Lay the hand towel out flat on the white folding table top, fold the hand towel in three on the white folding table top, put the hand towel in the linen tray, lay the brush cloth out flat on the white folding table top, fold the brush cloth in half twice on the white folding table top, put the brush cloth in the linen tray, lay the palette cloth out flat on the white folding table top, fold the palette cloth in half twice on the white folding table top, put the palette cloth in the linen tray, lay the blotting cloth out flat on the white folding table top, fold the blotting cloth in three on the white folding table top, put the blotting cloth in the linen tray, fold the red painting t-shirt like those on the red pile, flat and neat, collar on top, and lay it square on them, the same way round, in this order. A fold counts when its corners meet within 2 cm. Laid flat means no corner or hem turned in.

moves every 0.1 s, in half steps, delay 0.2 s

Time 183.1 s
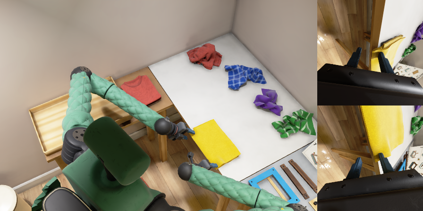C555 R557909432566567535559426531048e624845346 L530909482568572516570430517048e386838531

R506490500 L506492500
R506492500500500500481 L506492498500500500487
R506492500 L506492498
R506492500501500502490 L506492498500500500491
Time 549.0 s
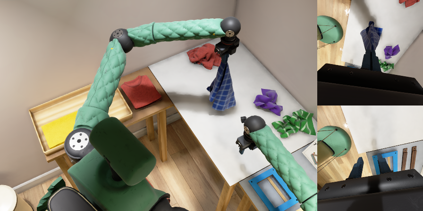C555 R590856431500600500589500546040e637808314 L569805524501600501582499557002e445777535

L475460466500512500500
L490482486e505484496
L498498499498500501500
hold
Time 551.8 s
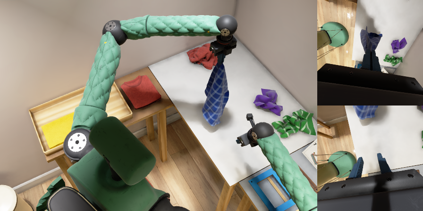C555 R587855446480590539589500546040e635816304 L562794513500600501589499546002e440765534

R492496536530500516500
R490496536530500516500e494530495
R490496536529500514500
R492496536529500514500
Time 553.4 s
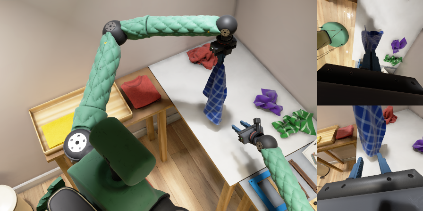C555 R584855465459547578589501546040e631833299 L562794513500600501589499546002e440765534

R496498499
hold
hold
hold
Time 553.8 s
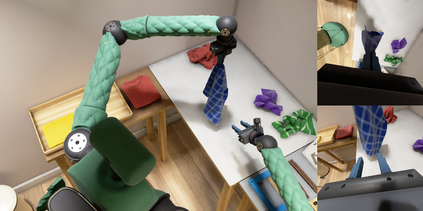C555 R584855465459547578589501546040e631833298 L562794513500600501589499546002e440765534

hold
hold
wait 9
L496496499500484500500
L496494499500470500500
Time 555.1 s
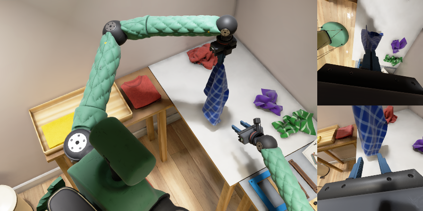C555 R584855465459547578589501546040e631833298 L562794513500600501589499546002e440765534

L496492499500462500500
L496492501500462500500
L496492501499462498500e508492498
L496494499499462498500
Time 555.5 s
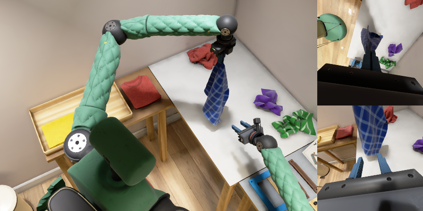C555 R584855465459547578589501546040e631833298 L562793513500600501577500564002e440764534

L496494499500462500500
L496494499500464500500
L496492499500462500500
L496492499500462500500
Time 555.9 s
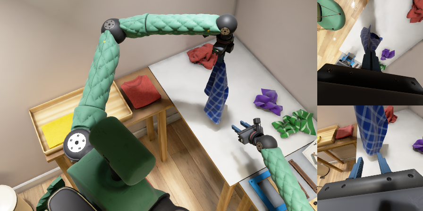C555 R584855465459547578589501546040e631833298 L562792513500600501556499583002e439762533

L496492499500462500500
L496490499500462500500
L496492501500462500500
L496492501500462500500
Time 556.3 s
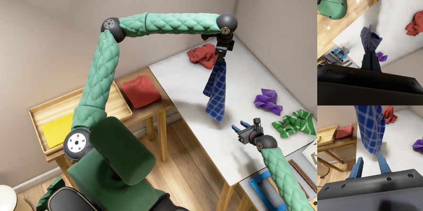C555 R584855465459547578589501546040e631833298 L562791513500600501531499595002e439760533

L496494499500462500500
L496492499500462500500e511490495
L498492499500464500500
L498492499502464499500
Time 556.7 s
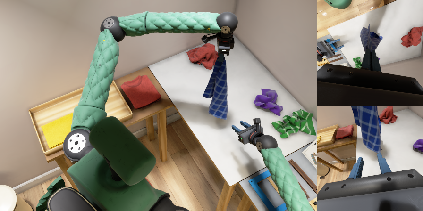C555 R584855465459547578589501546040e631833298 L562790513499600500503500600002e439759533

L498494499502462499500
L496492501499462498500
L496492501499462498500
L494492502500464500500
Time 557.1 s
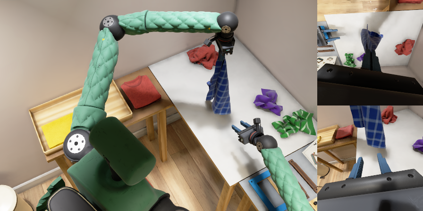C555 R584855465459547578589501546040e631833298 L562789513499600501476499597002e438756532

L496492499500464500500
L496492499500462500500
L496492499500462500500
L498492499500462500500e513492494
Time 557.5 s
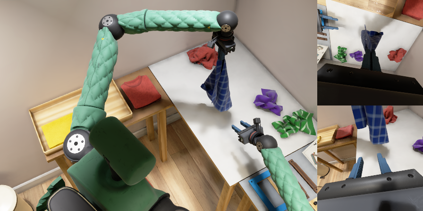C555 R584855465459547578589501546040e631833298 L562788513500600501450499587002e438754531

L498492499500462500500
L498492499500464500500
L496492501500462500500
L496494501500464500500
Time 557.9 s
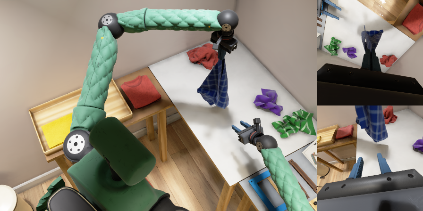C555 R584855465459547578589501546040e631833298 L562787513499600500428499570002e438751530

L496494499499478498500
hold
hold
hold
